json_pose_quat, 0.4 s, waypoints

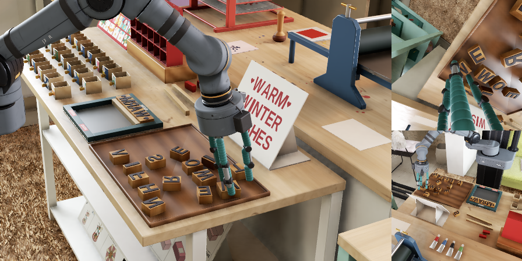R 523 -397 40, 21 -5 -98, -96 20 -21, 53. Base. Camera -115 -1456 766, 41 80 -44, 89 -45 1
{"arm": {"position": [0.523, -0.397, 0.040], "rotation": [0.067, -0.625, 0.773, -0.084], "gripper": 0.053}, "base": [0.000, 0.000, 0.000]}

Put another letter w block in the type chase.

{"arm": {"position": [0.523, -0.397, 0.044], "rotation": [0.067, -0.625, 0.773, -0.085], "gripper": 0.042}}
